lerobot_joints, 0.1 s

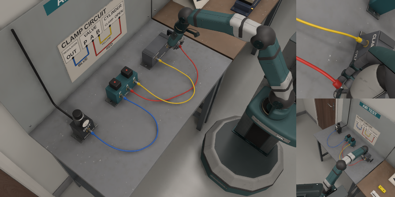R joints 81 28 77 61 -64, 127 -571 97, -54 -3 -84, 79 -37 -50, 11, tips 15 34 124, 21 59 126, 4 60 124. Torso joints 482. Base. Camera 1011 37 1238, -39 -37 -85, -68 73 -1
{"j1.pos": 80.9, "j2.pos": 28.1, "j3.pos": 76.8, "j4.pos": 61.0, "j5.pos": -64.1, "grip.pos": 11, "thumb_x.pos": 14.8, "thumb_y.pos": 33.7, "thumb_z.pos": 123.9, "index_x.pos": 20.9, "index_y.pos": 58.8, "index_z.pos": 125.8, "middle_x.pos": 4.4, "middle_y.pos": 59.8, "middle_z.pos": 124.2, "t1.pos": 482.1, "forward.pos": 0.0, "left.pos": 0.0, "turn_left.pos": 0.0}

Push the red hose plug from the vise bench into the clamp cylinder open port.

{"j1.pos": 79.9, "j2.pos": 30.2, "j3.pos": 75.6, "j4.pos": 63.4, "j5.pos": -71.6, "grip.pos": 0, "thumb_x.pos": 16.5, "thumb_y.pos": 48.7, "thumb_z.pos": 118.8, "index_x.pos": 20.2, "index_y.pos": 48.1, "index_z.pos": 121.8, "middle_x.pos": 4.6, "middle_y.pos": 54.9, "middle_z.pos": 122.0, "t1.pos": 482.1, "forward.pos": 0.2, "left.pos": 0.0, "turn_left.pos": 0.0}
